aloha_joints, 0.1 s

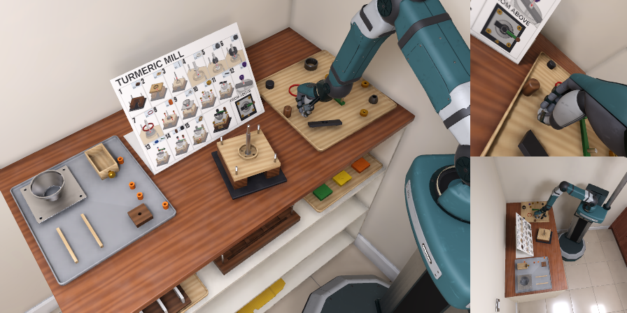R joints 69 61 103 -22 0, 278 -523 21, 1 -2 -100, 36 -93 2, 9, tips 15 34 124, 21 55 125, 4 59 124. Torso joints 861. Base. Camera 516 454 1029, -1 -62 -78, -100 3 -1
[1.202, 1.062, 1.797, -0.381, -0.001, 0.09, 0.015, 0.034, 0.124, 0.021, 0.055, 0.125, 0.004, 0.059, 0.124, 0.861, 0.000, 0.000, 0.000]

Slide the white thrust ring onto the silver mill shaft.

[1.206, 1.074, 1.764, -0.359, -0.004, 0.00, 0.016, 0.040, 0.122, 0.020, 0.052, 0.124, 0.004, 0.057, 0.124, 0.861, 0.000, 0.000, 0.000]
